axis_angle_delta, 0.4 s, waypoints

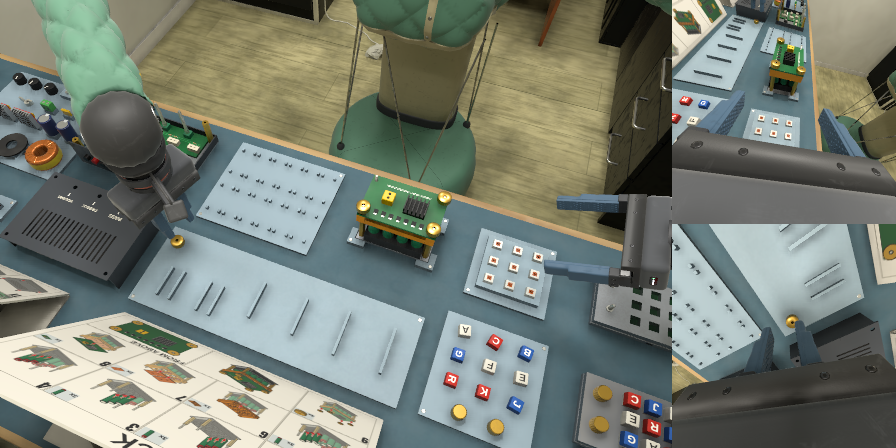R 874 -159 68, 0 1 -100, 96 -29 0, 29. L 728 373 137, 0 -91 -41, -100 0 0, 96. Base. Camera 1134 222 698, -47 -21 -86, -38 93 -1

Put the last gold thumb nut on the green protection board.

right position: 0.6 -1.6 -4.6; rotation: -0.01 -0.02 1.00 17.3
left position: 0.0 0.0 0.0
base: 0.0 0.0 0.0
